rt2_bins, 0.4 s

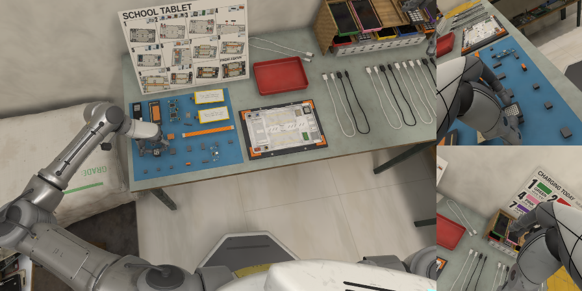R 592 -323 466, 0 0 -100, 100 0 0, 104, tips 9 -10 133, 25 112 135, 7 113 135, -11 113 131. L 509 338 29, -23 -7 -97, -11 99 -4, 9, tips 17 -32 122, 18 -68 124, 7 -47 73, -11 -44 65. Base. Camera 159 132 956, 36 -1 -93, -6 -100 -1

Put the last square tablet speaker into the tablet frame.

0 128 128 128 128 128 128 0 128 128 128 128 128 128 128 128 128 128 128 128 128 128 129 128 128 128 255 128 128 128 128 128 128 128 128 128 128 128 128 128 128 128
